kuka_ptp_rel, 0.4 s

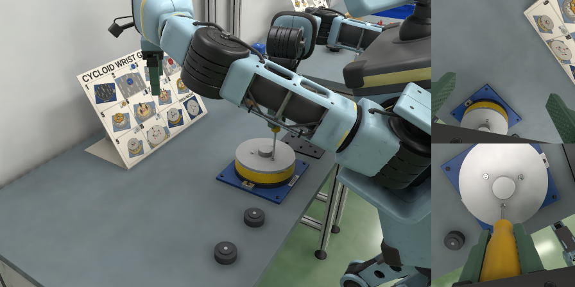R joints 116 8 -82 108 -84 97 -63, 356 38 193, 0 0 -100, -27 -96 0, 27. L joints 134 19 -100 54 -72 100 71, 618 188 301, 0 0 -100, 60 -80 0, 110. Torso joints 446. Base. Camera 12 855 688, 46 -70 -54, -84 -54 0

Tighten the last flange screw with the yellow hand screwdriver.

R: PTP_REL {A1 -1.65, A2 0.06, A3 1.64, A4 0.37, A5 -1.14, A6 1.65, A7 -40.60}
R: GRIP(0.3)
L: PTP_REL {A1 -0.03, A2 0.05, A3 0.00, A4 0.08, A5 0.00, A6 -0.03, A7 0.03}
